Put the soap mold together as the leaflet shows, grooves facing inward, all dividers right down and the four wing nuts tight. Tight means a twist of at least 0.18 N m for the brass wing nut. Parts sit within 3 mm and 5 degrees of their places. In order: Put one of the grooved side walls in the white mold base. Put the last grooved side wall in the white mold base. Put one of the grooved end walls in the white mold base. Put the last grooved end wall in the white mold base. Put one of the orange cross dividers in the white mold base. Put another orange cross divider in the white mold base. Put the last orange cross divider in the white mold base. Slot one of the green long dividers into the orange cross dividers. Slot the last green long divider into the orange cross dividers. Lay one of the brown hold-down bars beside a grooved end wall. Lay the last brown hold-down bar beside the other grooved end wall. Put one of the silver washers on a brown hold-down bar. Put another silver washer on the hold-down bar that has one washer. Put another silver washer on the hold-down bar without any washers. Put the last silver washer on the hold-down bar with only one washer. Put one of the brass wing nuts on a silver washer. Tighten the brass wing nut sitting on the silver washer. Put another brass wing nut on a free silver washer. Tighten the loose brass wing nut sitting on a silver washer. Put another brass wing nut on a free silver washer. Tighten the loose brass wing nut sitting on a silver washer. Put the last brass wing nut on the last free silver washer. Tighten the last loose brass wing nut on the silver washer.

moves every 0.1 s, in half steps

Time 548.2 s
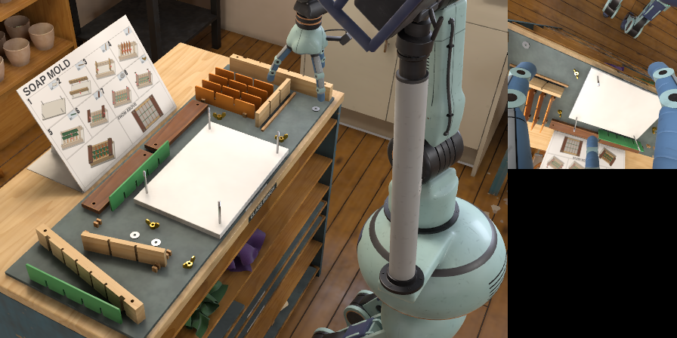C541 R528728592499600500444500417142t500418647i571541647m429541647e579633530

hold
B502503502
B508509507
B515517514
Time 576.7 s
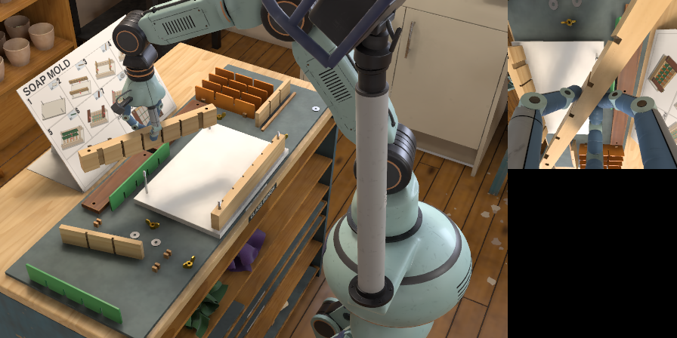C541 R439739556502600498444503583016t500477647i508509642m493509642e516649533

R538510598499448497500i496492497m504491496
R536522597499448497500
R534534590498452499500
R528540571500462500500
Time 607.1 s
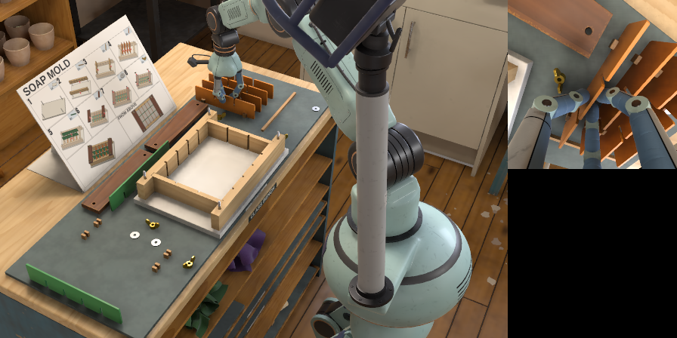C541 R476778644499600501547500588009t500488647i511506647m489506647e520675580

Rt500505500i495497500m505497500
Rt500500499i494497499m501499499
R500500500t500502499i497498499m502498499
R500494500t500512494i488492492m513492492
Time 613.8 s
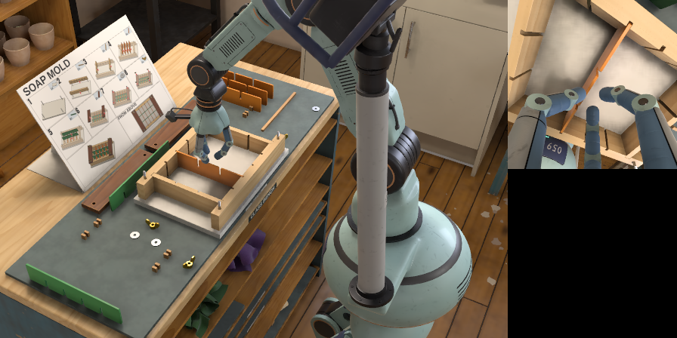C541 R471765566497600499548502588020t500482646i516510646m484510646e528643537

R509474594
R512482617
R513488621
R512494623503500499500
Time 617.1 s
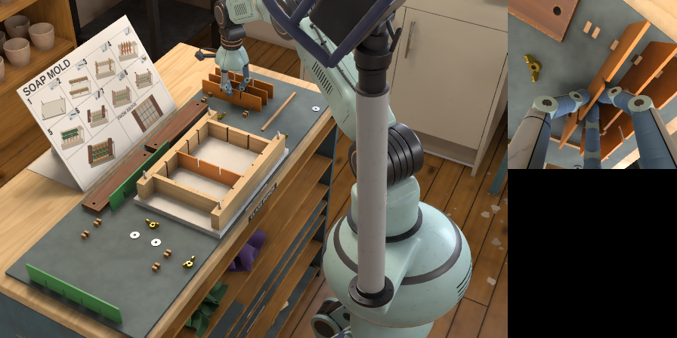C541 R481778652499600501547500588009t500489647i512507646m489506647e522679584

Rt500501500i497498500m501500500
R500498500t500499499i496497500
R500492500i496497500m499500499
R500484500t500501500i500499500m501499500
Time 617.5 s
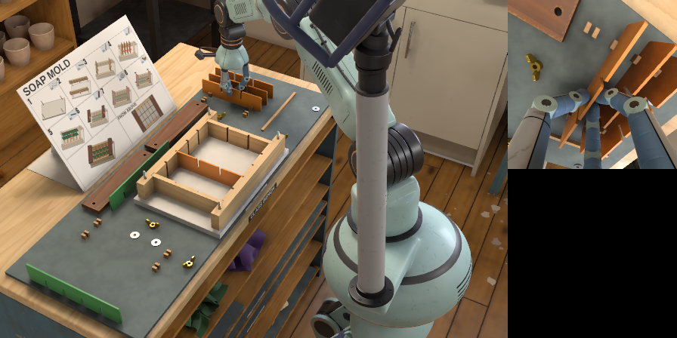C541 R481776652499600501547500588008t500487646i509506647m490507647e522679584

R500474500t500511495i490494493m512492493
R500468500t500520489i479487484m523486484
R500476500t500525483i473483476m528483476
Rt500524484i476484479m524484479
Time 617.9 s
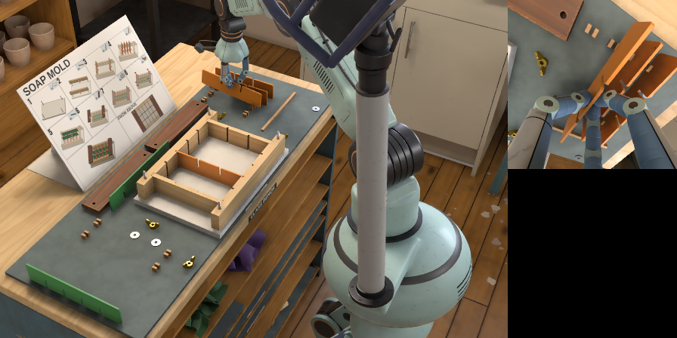C541 R481771652499600501547500588000t500491645i506505644m495505644e523676583

hold
Rt500523485i475484478m525484478
R500496500
R499482496
R500462483
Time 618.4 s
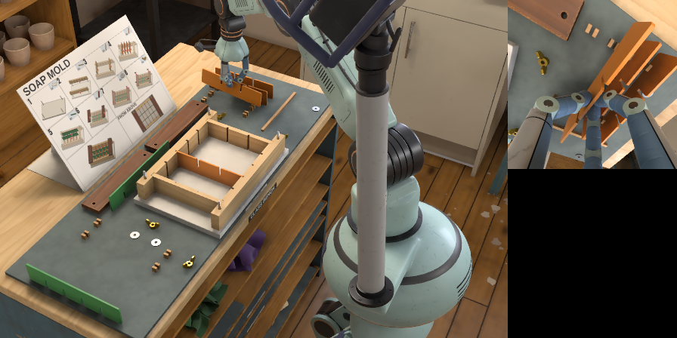C541 R481771652499600501547500588000t500491645i505505644m495505644e523676582

R498444451499500497500
R495436418
R493442394497500497500
R494452379495500496500
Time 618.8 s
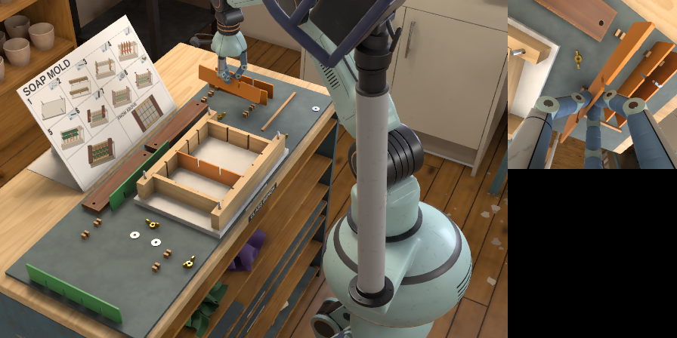C541 R480759639500600500547500588000t500491645i505505644m495505644e525661570

R493464377495500496500
R491472374495500496500
R493480370496500494500
R493486370496500494500
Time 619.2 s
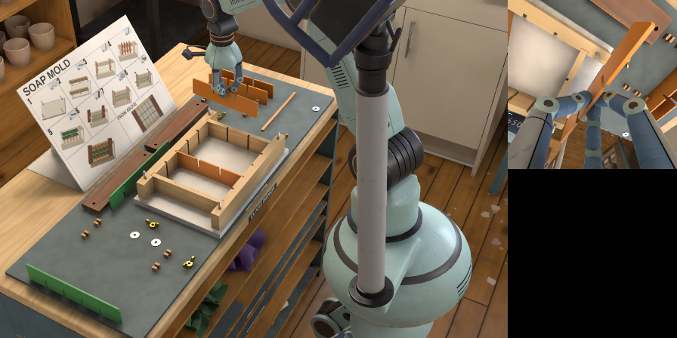C541 R478751608503600498547500588000t500491645i505505644m495505644e528649553

R493496370493500495500
R494506373493500495500
R494520390
R494532413497500497500
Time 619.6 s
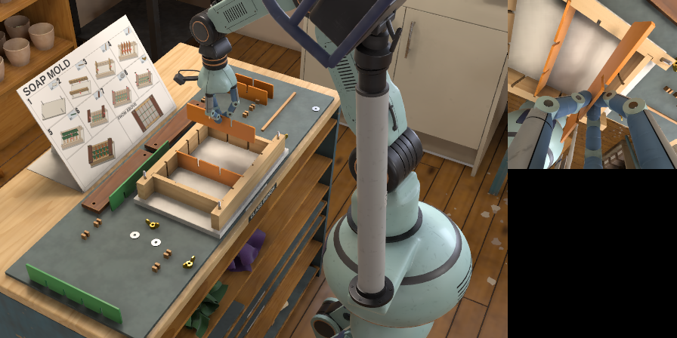C541 R477753582506600496547501588000t500491645i505505644m495505644e531643542

R496536446
R499530474
R500520494
R500512500
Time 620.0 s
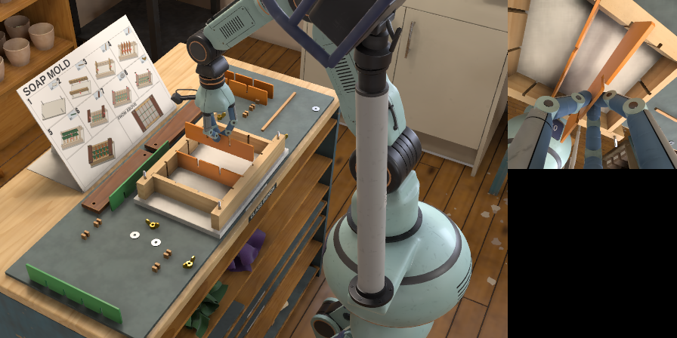C541 R476759574507600495547502588000t500491645i505505644m495505644e529644541

R500506500497500501500
hold
hold
R500502500
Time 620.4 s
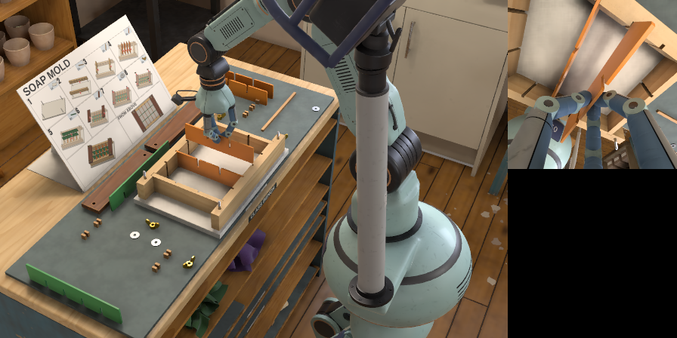C541 R476760574507600493547503588000t500491645i505505644m495505644e529644541

R500506500500502500500
R500508500
R500508500
R501510498
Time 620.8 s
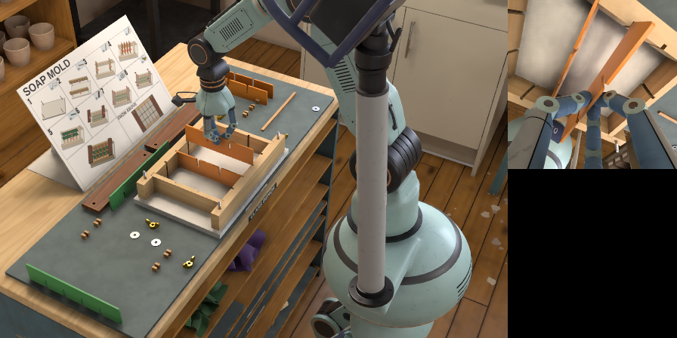C541 R476761574506600493548503588000t500491645i505505644m495505644e528644542

R501510498
R500506500
hold
hold
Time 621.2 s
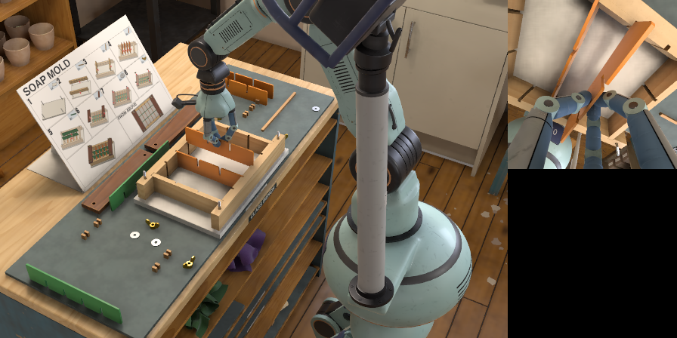C541 R476763574507600493548503588000t500491645i505505644m495505644e527645542

R500510500
R500522500
R500532500
R500534500
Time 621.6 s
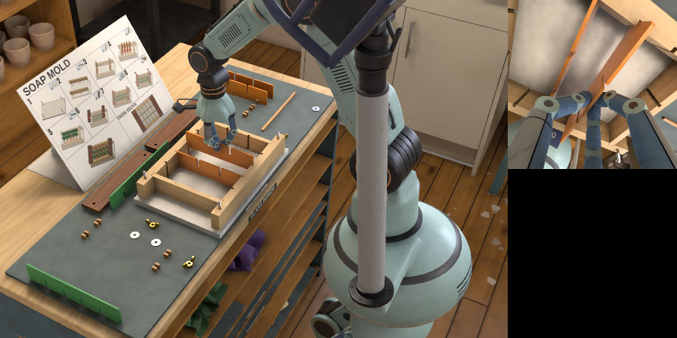C541 R476767574507600493548503588000t500491645i505505644m495505644e525646543

R500532500
R500528500
R500520500
R500512500
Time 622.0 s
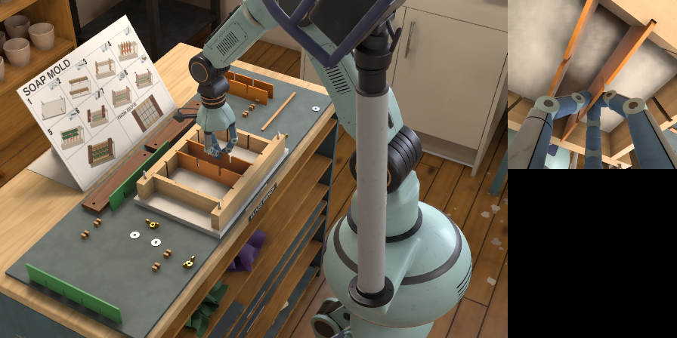C541 R476773574507600493548503588000t500491645i505505644m495505644e522649545

hold
R500502500
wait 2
Rt500512494i487491491m514491491
Rt500501500i499500500m501500500
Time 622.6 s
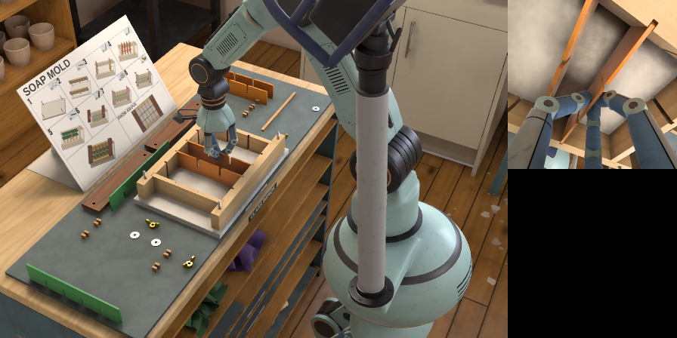C541 R476774574507600493548503588000t500491645i505505644m495505644e522649545

Rt500498500i502501500m498501500
Rt500496500i503502500m497502500
Rt500494500i506502500m494503500
Rt500493500i506502501m493502501
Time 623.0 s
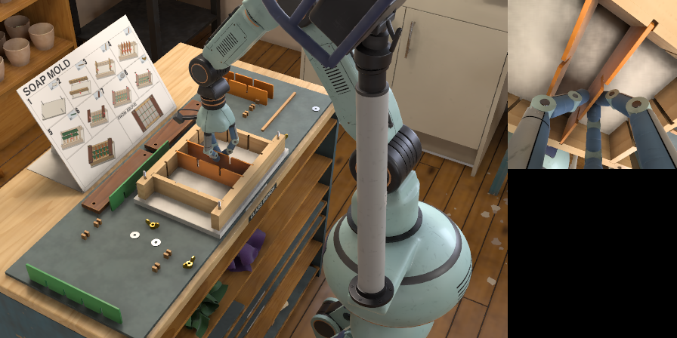C541 R476774574507600493548503588008t500486646i509507645m492507645e522649545

Rt500496500i506502501m494502501
Ri504501501m496501501
R500490500m497501501
R500474500
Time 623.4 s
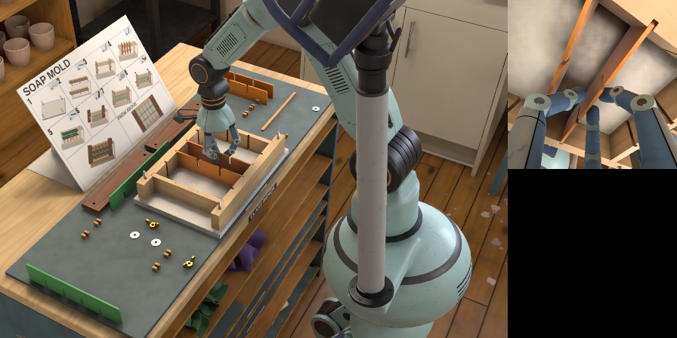C541 R476773574507600493548503588019t500482646i515509646m485509646e522649545

R501460504
R501456515
R503460539502500501500
R508468575
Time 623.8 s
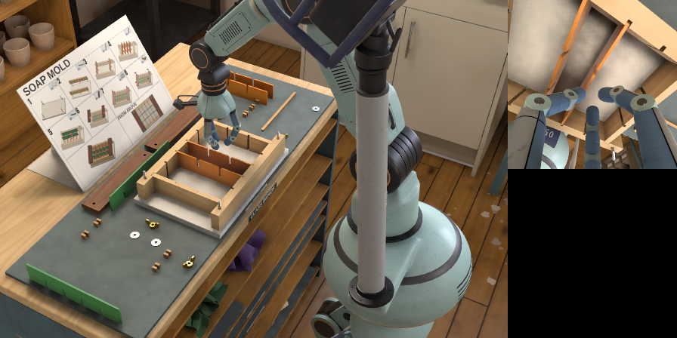C541 R477764578506600494548502588020t500482646i515509646m484509647e526646544

R510478603501500503500
R510486616503500503500
R511490620
R513496621504500501500
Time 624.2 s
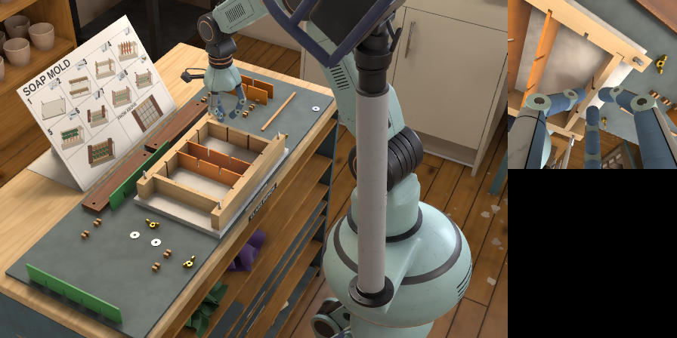C541 R479760603504600495548502588020t500482646i515509646m484509647e526650554

R513500621505500504500
R513502621505500504500
R511506620505498504500
R511510620505498504500
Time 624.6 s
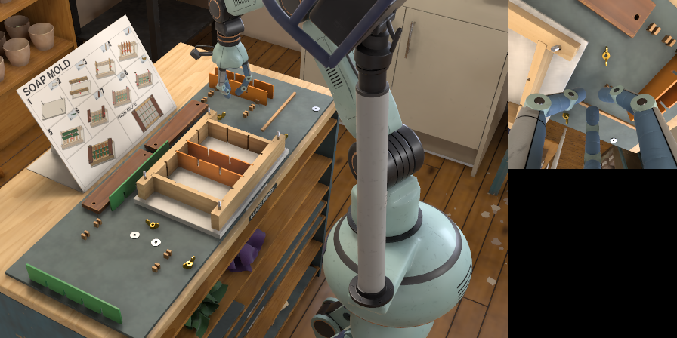C541 R482760629502600497547501588020t500482646i515509646m484509647e525659568

R511514620505500504500
R511518618505500504500
R510524603
R507528577504500501500
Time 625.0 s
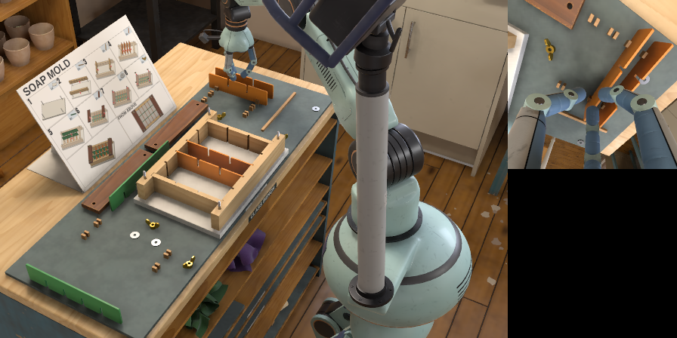C541 R485764654500600499547501588020t500482646i515509646m484509647e525675583

R502526547
R501518522504500501500
R500510506
hold
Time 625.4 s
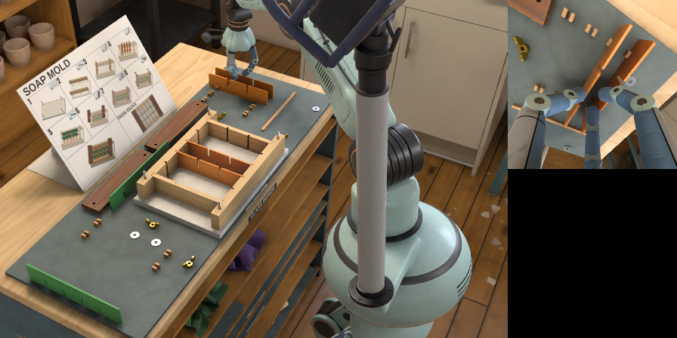C541 R485768661499600501547500588020t500482646i515509646m484509647e525681587

hold
hold
R500514500
R500526500
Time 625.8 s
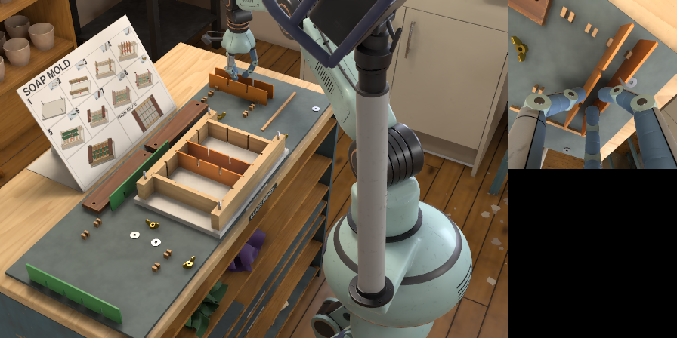C541 R485770661499600501547500588020t500482646i515509646m484509647e525681587

R500534500
R500536500
R500530500
R500520500
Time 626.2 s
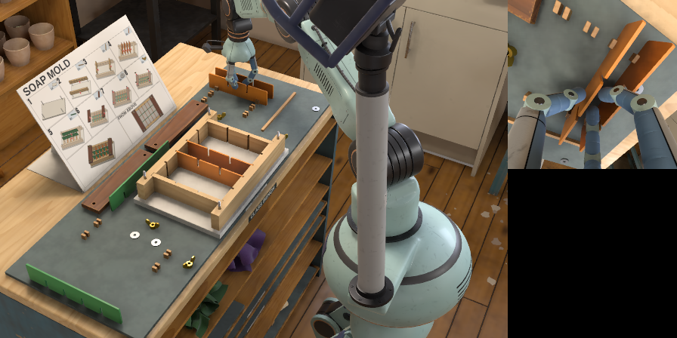C541 R485777661499600501547499588020t500482646i515509646m484509647e524684588

R500510500
R500504500
hold
hold
Rt500504500i497498500m504497500
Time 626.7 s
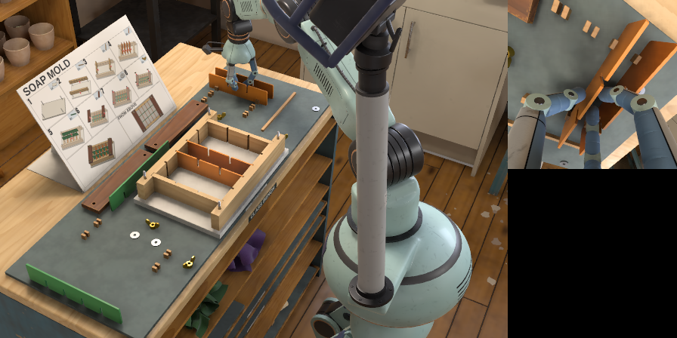C541 R485778661499600501547499588020t500482646i515509646m484509647e524684589

hold
Rt500504501i496498501m504497500
Rt500504501i496498501m505497500
Rt500504500i496498500m505498500
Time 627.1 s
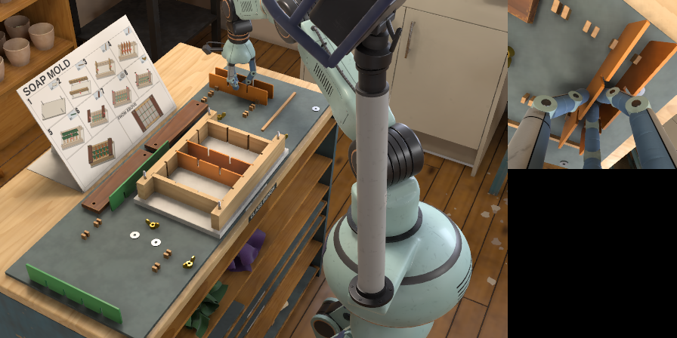C541 R485778661499600501547499588009t500487647i511506647m490506647e524684589

Rt500506500i495497500m505497500
Rt500501499i495497499m501499499
R500492500t500500499i494496499
R500484500t500507496i493495495m508495495
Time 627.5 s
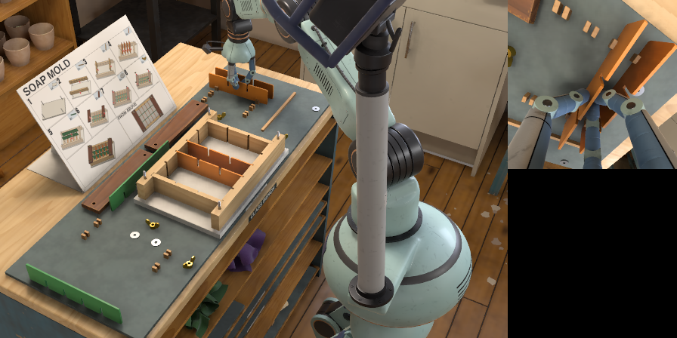C541 R485776661499600501547499588004t500487647i506505647m491505647e524684589

R500474500t500518491i484489488m519488488
R501468498t500526485i475484478m528483478
R500476500t500527483i473483475m528482476
hold
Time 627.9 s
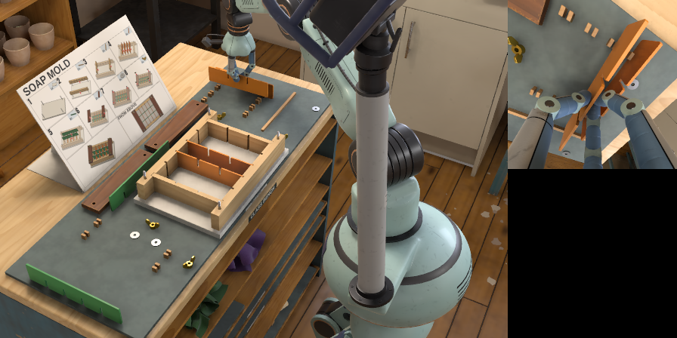C541 R485771661499600501547499588000t500491646i505504646m495505645e524682587

Rm528482475
Rt500525484i472483475
R501496498
R500482494
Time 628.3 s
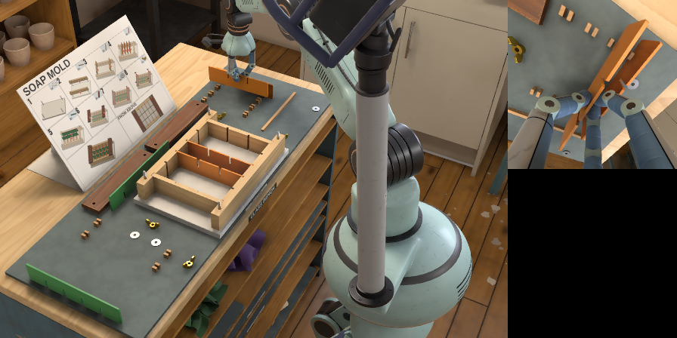C541 R485771660499600501547499588000t500491646i505504646m495505645e525681587

R500464481
R498448451
R497438418499502502500
R495440394
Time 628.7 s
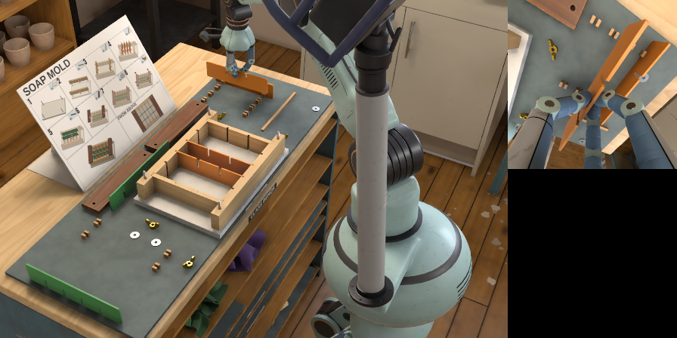C541 R485759647498600502547500588000t500491646i505504646m495505645e526669579

R496452384
R496462378
R497472376497500501500
R496478373
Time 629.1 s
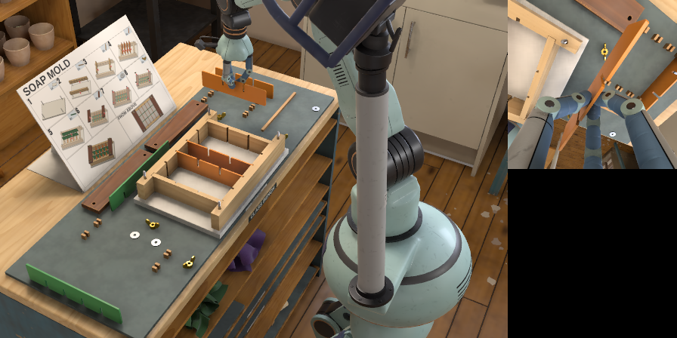C541 R484752621497600502548500588000t500491646i505504646m495505645e530651560

R496486373
R496496373
R494506377496502501500
R497520395
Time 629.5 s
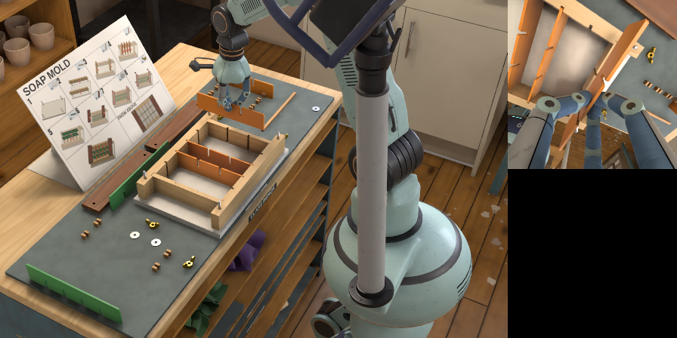C541 R483752597497600501548501588000t500491646i505504646m495505645e535642544

R497532418497500501500
R498534453
R498528480
R500520494
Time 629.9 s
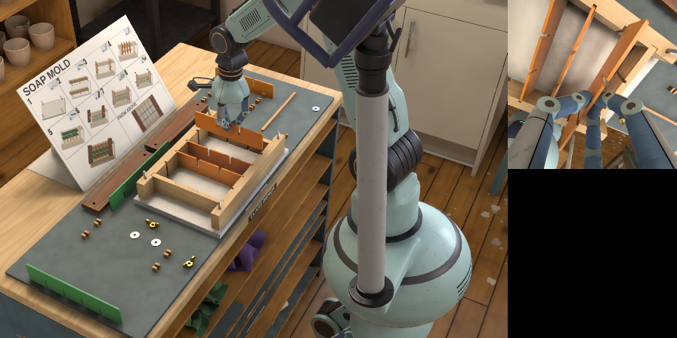C541 R482759585496600500548502588000t500491646i505504646m495505645e535641541

R501512498
hold
hold
R499500502
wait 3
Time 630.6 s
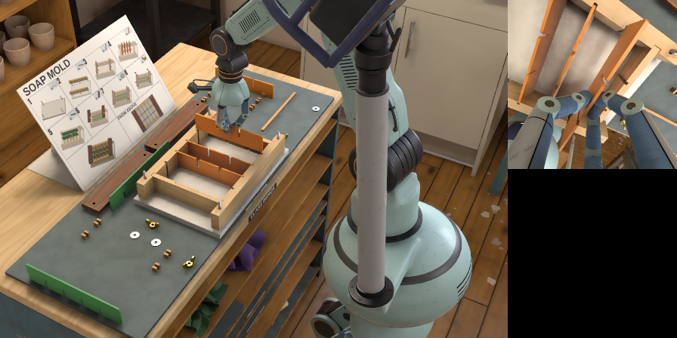C541 R482760585496600500548502588000t500491646i505504646m495505645e534642542

R500506500
R500512500
R500514500
R500512500
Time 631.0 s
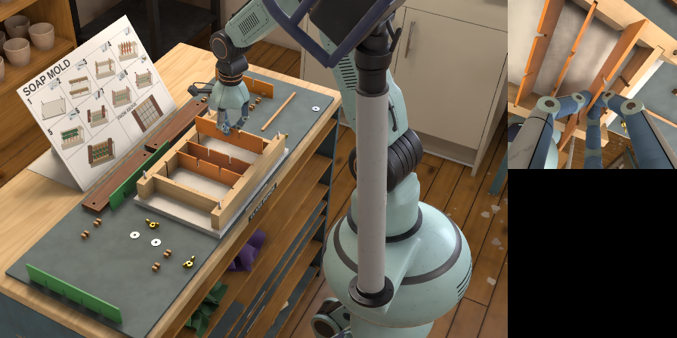C541 R482762585496600500548502588000t500491646i505504646m495505645e533642543

R500508500
hold
hold
hold
R500510500
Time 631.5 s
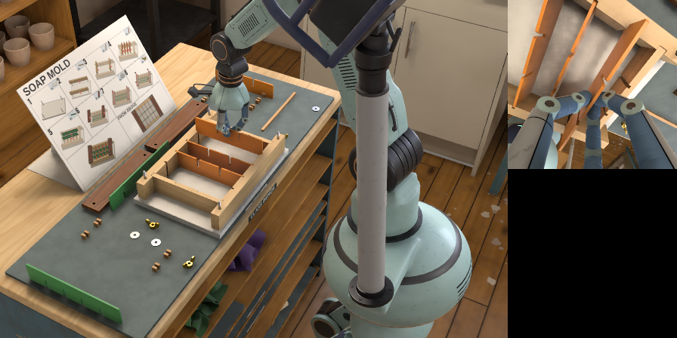C541 R482763585496600500548502588000t500491646i505504646m495505645e533643543

R500522500
R500530500
R500534500
R500534500
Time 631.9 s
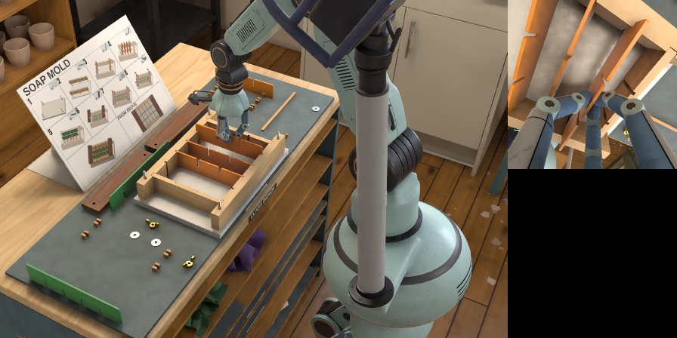C541 R482769585496600500548502588000t500491646i505504646m495505645e530645545

R501530498
R501520498
R500512500
hold
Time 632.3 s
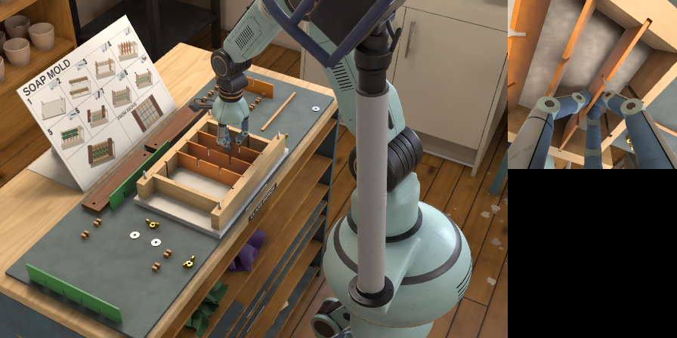C541 R482774585496600500548502588000t500491646i505505646m495505645e527647547

hold
Rt500519489i478486483m522486483
Rt500507497i492495495m508495495
Rt500499500i501500500m499500500
Rt500497500i503501500m497501500
Rt500496499i504502499m496502499
Rt500492499i508503500m492503500
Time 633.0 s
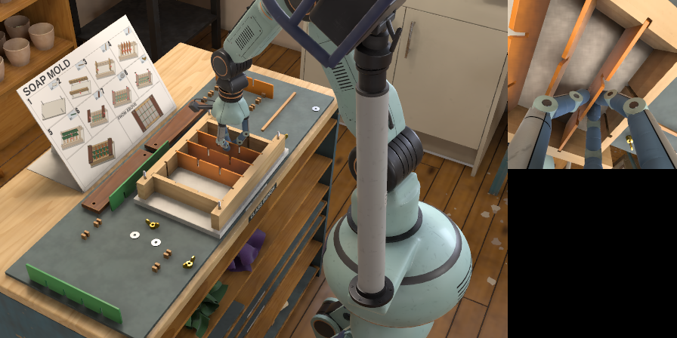C541 R482774585496600500548502588006t500487646i508506646m492507645e527647547

Rt500493500i509504500m491503501
Rt500497501i506502501
R500496500m497501501
R500482500t500501500
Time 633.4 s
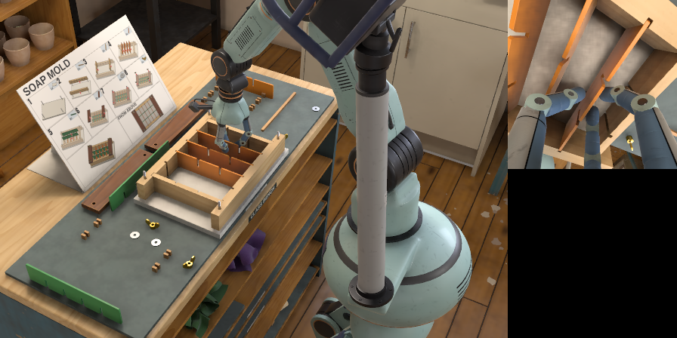C541 R482774585496600500548502588021t500481647i516509647m484509646e528646547

R499468502
R501460509
R501458522
R504464554
